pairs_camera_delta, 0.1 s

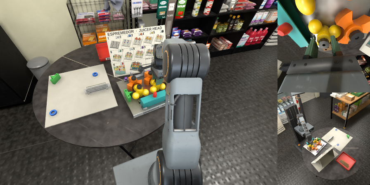R 109 -75 794, 0 66 75, -34 -70 62, 39. Base. Head -20 49. Camera 665, 0 -66 -75

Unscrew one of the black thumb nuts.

position x=+1 y=+0 z=+0 rotation rx=+0.0 ry=+17.8 rz=+20.3 | base forward=+0 left=+0 turn_left=+0.0 | head pan=-0.1 tilt=+0.0
